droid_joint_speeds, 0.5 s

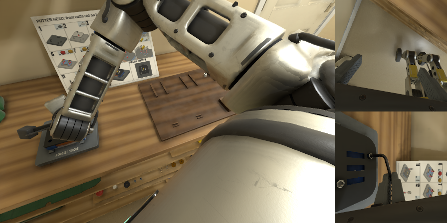R joints 104 4 -132 103 -151 72 38, 538 -12 79, 87 1 -49, 49 3 87, 4. L joints 105 83 -81 124 -74 109 -140, 310 342 224, 0 0 -100, -7 -100 0, 110. Torso joints 413. Base. Head -44 51. Camera 95 -52 431, 46 -43 -78, -69 -72 0

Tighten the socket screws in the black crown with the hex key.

[-0.11, -0.22, 0.16, -0.22, 0.39, 0.43, 0.07, 1.00, 0.00, 0.00, 0.00, 0.00, 0.00, 0.00, 0.00, 0.00, 0.000, 0.000, 0.000, 0.000, 0.00, 0.00]
